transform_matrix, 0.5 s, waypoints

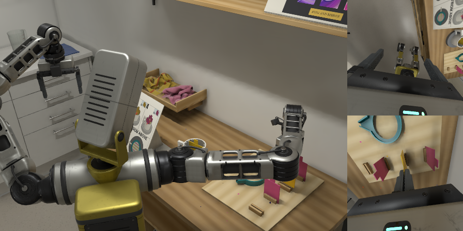R 199 -653 143, 0 0 -100, 51 -86 0, 2. L 383 127 462, 0 0 -100, 0 -100 0, 110. Base. Camera -844 -74 1026, 85 -13 -50, -18 -98 -6
right matrix: 0.861 0.509 -0.003 0.199 0.509 -0.861 -0.005 -0.653 -0.005 0.002 -1.000 0.143; gripper: 0.002
left matrix: 1.000 0.002 0.001 0.383 0.002 -1.000 0.000 0.127 0.001 0.000 -1.000 0.462; gripper: 0.110
base: 0.000 0.000 0.000

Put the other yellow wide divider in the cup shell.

right matrix: 0.848 0.529 0.003 0.244 0.529 -0.848 -0.002 -0.598 0.001 0.004 -1.000 0.194; gripper: 0.000
